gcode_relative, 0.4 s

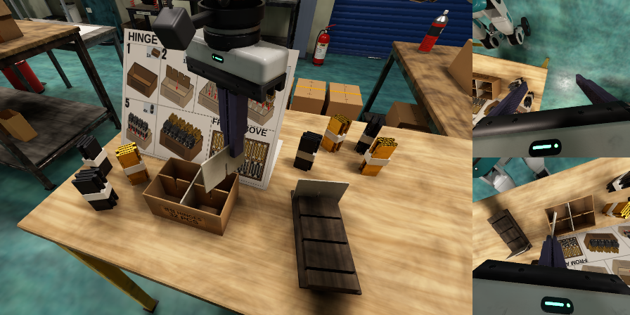R 422 -14 169, 0 0 -100, 71 70 0, 2. L 376 462 256, 0 0 -100, 0 100 0, 128. Base. Head -3 45. Camera 151 -4 415, 71 -4 -71, -5 -100 0

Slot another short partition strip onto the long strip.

T1 G91 G1 X17.5 Y55.6 Z1.4 A0.0 B0.1 C15.6 S0.0
